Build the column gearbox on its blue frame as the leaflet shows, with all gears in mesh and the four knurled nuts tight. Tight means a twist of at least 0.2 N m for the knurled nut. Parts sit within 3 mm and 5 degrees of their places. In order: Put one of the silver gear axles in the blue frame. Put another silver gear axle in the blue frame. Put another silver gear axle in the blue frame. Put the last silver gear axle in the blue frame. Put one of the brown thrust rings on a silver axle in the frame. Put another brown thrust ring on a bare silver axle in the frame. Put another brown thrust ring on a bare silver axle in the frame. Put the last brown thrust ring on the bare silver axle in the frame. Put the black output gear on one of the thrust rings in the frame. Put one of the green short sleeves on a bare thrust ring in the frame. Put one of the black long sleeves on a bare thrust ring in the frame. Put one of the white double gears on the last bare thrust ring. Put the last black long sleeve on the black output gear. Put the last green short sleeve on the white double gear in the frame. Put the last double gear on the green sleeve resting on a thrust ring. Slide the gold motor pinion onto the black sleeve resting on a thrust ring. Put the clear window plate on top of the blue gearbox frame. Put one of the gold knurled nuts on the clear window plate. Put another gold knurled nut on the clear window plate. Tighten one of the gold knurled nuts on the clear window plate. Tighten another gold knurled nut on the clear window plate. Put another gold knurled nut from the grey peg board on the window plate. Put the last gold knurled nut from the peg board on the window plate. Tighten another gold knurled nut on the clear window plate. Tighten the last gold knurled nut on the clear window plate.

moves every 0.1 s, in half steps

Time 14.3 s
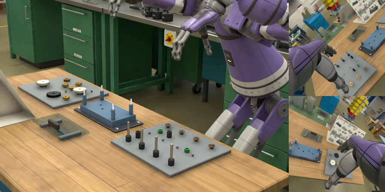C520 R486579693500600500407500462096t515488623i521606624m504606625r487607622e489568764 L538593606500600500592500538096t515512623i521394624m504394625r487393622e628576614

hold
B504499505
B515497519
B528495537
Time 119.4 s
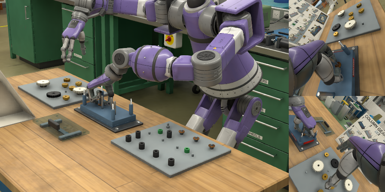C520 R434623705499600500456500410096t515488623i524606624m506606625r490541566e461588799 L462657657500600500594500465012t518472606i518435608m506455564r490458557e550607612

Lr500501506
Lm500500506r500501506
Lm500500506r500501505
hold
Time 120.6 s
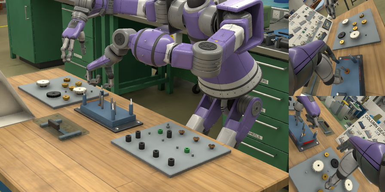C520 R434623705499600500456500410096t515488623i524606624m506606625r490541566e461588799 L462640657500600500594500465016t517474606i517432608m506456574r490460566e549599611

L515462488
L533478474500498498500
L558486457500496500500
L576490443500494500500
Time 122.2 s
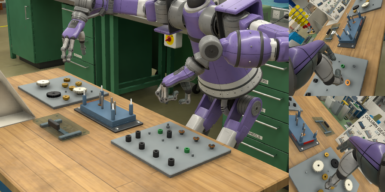C520 R434623705499600500456500410096t515488623i524606624m506606625r490541566e461588799 L527639608500600500600500496018t517476606i517430608m506456574r490460566e623589610

L546564465500494500500
L526562479500496498500
L511546491
L504526498
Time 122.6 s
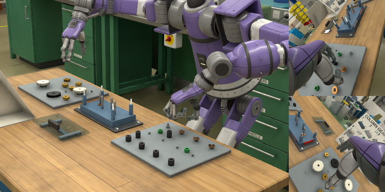C520 R434623705499600500456500410096t515488623i524606624m506606625r490541566e461588799 L532650604500600500600500498018t517476606i517430608m506456574r490460566e628589613

L500510500
hold
hold
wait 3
L500504500
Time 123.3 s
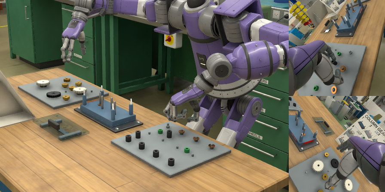C520 R434623705499600500456500410096t515488623i524606624m506606625r490541566e461588799 L532651604500600500600499498018t517476606i517430608m506456574r490460566e627589613

L500512500500498502500
L500522500
L500528500
L498530500
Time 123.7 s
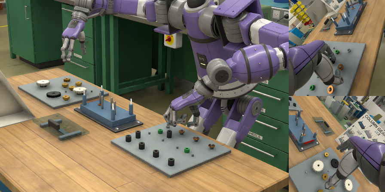C520 R434623705499600500456500410096t515488623i524606624m506606625r490541566e461588799 L532655604500600500600500499018t517476606i517430608m506456574r490460566e627590613

L500530500t500497500i500503500
L500524500t500495500i500505500
L500516500
Li501505500
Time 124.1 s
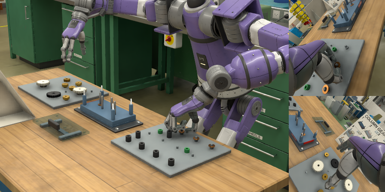C520 R434623705499600500456500410096t515488623i524606624m506606625r490541566e461588799 L532660604500600500600500499012t517472606i517434608m506456574r490460566e626591612

Li501505500
L500500500t501499500i501505500
Lt500498500i500505500
Lt500497500i500505500
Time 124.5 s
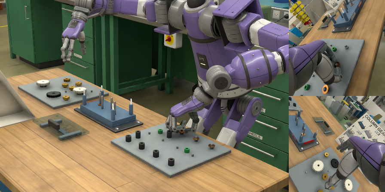C520 R434623705499600500456500410096t515488623i524606624m506606625r490541566e461588799 L532660604500600500600500499008t517470607i518439608m506456574r490460566e626591612

Lt500501500i500501500
Lt500498498i500502498m500500499r500500499
Lt501497498i501503497m500500497r500500497
L500502500502500500500t501496498i501504498
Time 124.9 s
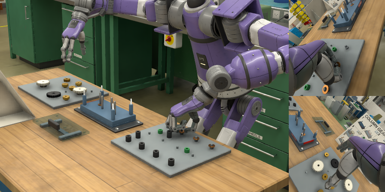C520 R434623705499600500456500410096t515488623i524606624m506606625r490541566e461588799 L532660604500600500600500499007t518469606i518440607m506456573r490460565e626591612

Lm500500497r500500497
Lt500497499i501505498m500500497r500500497
Lm500500497
Lm500500497r500500497
